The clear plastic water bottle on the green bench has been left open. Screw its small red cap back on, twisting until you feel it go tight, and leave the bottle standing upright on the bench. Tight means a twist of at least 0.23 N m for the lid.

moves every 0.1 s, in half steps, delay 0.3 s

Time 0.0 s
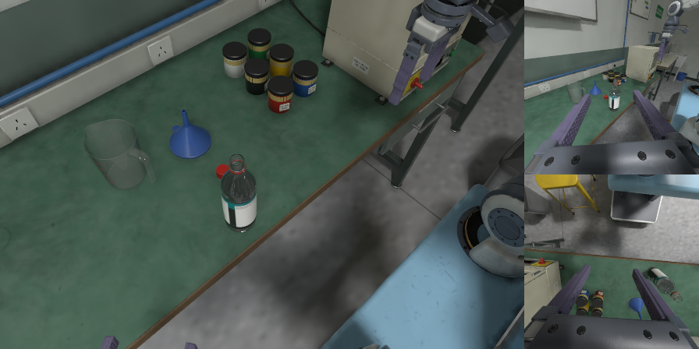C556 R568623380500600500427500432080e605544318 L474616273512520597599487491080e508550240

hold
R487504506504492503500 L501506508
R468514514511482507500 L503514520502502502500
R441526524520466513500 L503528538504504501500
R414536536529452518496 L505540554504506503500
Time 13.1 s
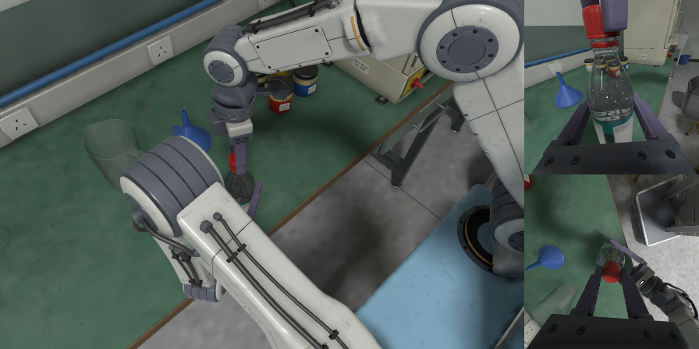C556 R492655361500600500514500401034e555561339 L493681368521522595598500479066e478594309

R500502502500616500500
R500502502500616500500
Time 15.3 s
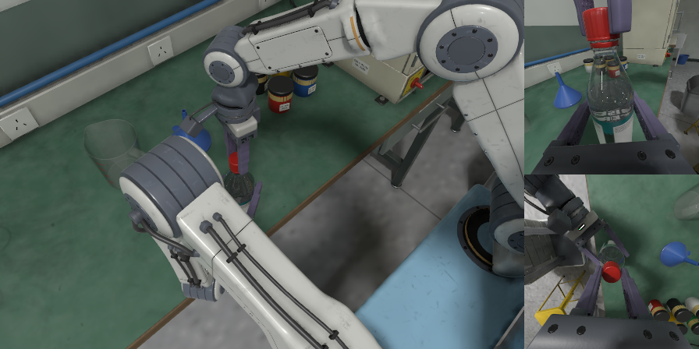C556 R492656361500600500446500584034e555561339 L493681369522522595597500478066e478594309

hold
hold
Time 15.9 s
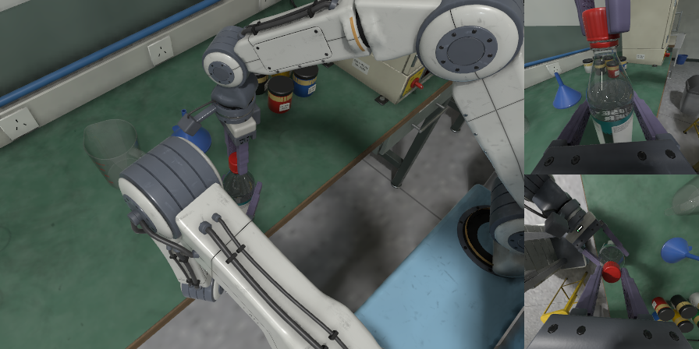C556 R492656361500600500451500587034e555561339 L493681368523522595597500477068e478594309

R502496500 L499498496
R504484499 L498496486500500500500
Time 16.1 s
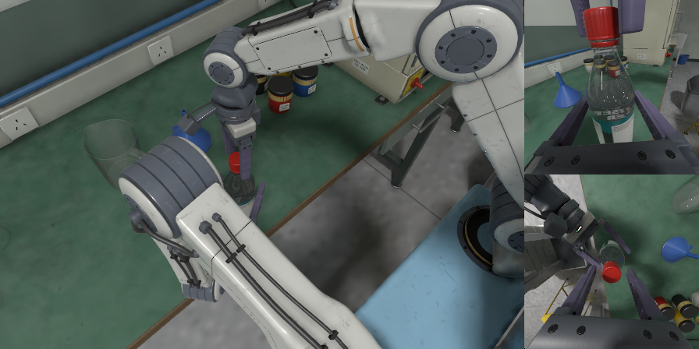C556 R492656362500600500453500588061e554562339 L493681368521522595598500478080e478594309

R506468497502500502500 L494492471
R511452494506500513500 L490488453
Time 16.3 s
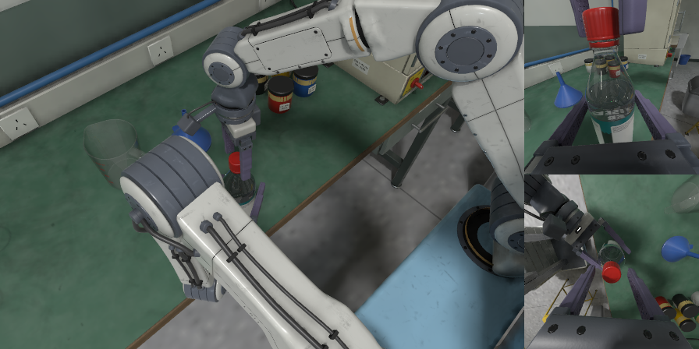C556 R492656361500600500453500588061e555562339 L493681368521522595598500479080e478594309

R519442491509500525500 L488486439
R529438490513500535500 L485484431
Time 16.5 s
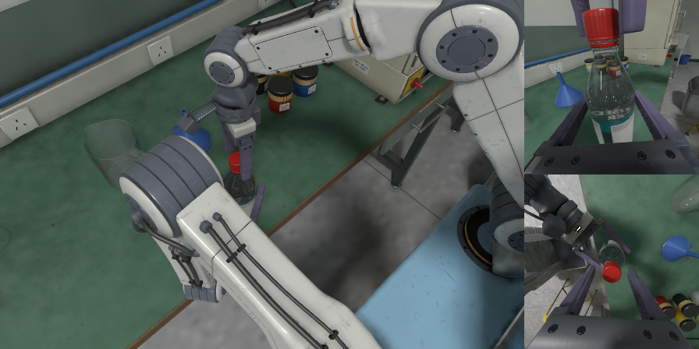C556 R492655361500600500453500588061e556561338 L493681367520522595598500479080e477593308

R537442487515500538500 L484484427
R544448484515500538500 L484484427
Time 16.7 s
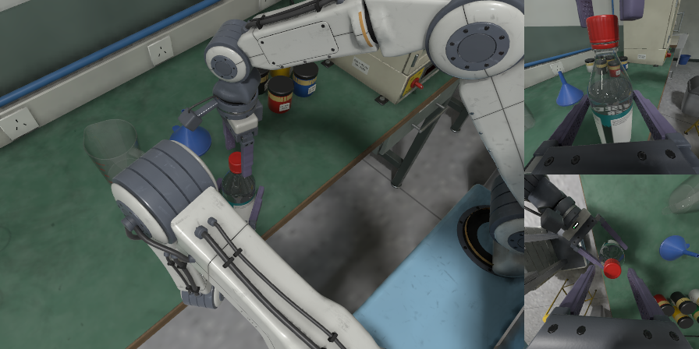C556 R493651361496600502453496588061e561556336 L492680363520522595598500479080e475592304

R548454481515500536500 L486484429
R544464482512500533500 L488484439
